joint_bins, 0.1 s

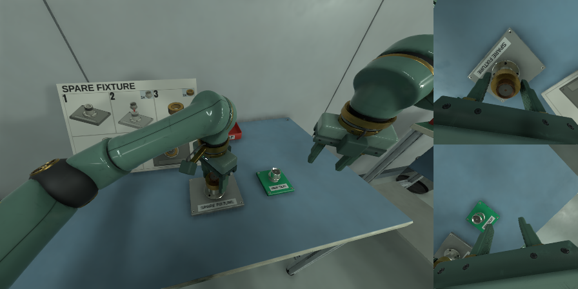R joints 144 77 -108 134 -122 124 -129, 389 -336 142, 14 -11 -98, -61 -79 0, 50. L joints 92 -1 -71 90 132 -139 -99, 451 -66 61, 0 0 -100, 87 49 0, 58. Torso joints 218. Base. Camera 204 -19 401, 75 -17 -64, -22 -98 0

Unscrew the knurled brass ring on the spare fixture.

128 128 128 128 128 128 128 116 128 128 128 127 129 128 92 134 128 128 128 128
